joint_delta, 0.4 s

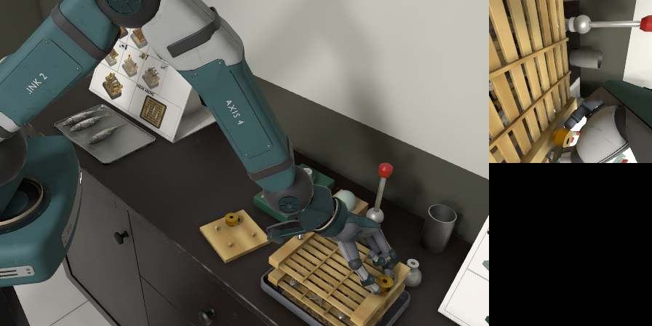R joints 10 40 113 -24 -66, 651 -131 961, 36 -63 -69, 79 60 -13, 16, tips 15 25 124, 16 69 125, 7 43 74. Torso joints 708. Base. Camera 343 -625 1597, 12 79 -60, 99 -15 1

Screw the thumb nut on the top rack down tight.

R500500500500500484t500508498i500492498m500500498 B500500500
